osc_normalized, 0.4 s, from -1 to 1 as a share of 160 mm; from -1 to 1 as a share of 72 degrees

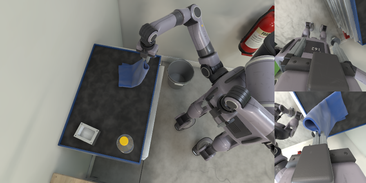R 331 -467 218, -1 0 -100, 53 -85 -1, 6. L 274 -55 293, 0 0 -100, 0 -100 0, 94. Camera 655 -55 1070, -20 -31 -93, -84 54 0

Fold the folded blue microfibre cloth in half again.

[0.067, -0.260, 0.409, 0.023, -0.061, -0.270, 1.00, 0.000, 0.000, 0.000, 0.000, 0.000, 0.000, -1.00]
